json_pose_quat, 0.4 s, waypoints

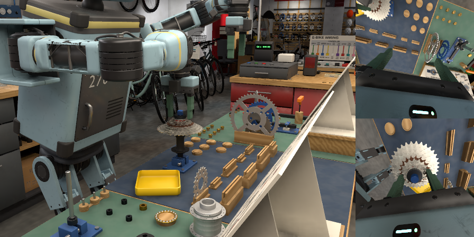R 353 27 179, 1 1 -100, 100 0 1, 58. L 464 238 358, 0 0 -100, 0 100 0, 110. Camera 833 -931 451, -44 86 -26, 89 45 0
{"right": {"position": [0.353, 0.027, 0.179], "rotation": [0.000, -0.709, -0.706, -0.005], "gripper": 0.058}, "left": {"position": [0.464, 0.238, 0.358], "rotation": [0.000, 0.000, 1.000, 0.000], "gripper": 0.110}}

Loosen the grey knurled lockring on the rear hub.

{"right": {"rotation": [-0.001, -0.860, -0.510, -0.004]}}
